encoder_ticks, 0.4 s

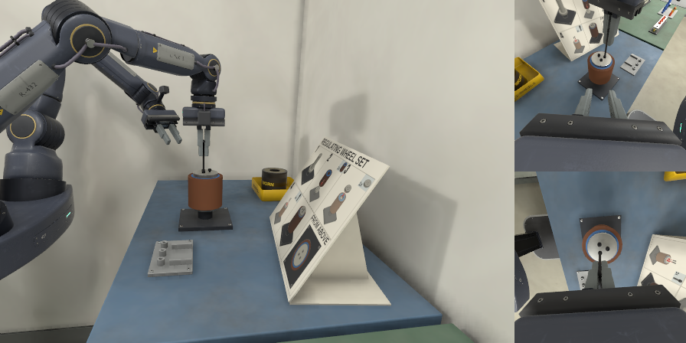R joints -28 55 11 55 -26 84 130, 540 59 213, 0 0 -100, 100 2 0, 5. L joints -8 8 -33 115 51 52 65, 445 222 223, 45 -65 -61, -82 -57 0, 30. Torso joints 511. Base. Camera 520 -819 363, 19 96 -23, 98 -19 4
1730,2670,2178,2673,1757,3002,3528,5,1952,2142,1672,3361,2623,2643,2789,30,511,0,0,2048

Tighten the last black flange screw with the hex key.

1736,2673,2202,2646,1742,3030,3386,0,1952,2142,1672,3361,2623,2643,2790,30,511,0,0,2048
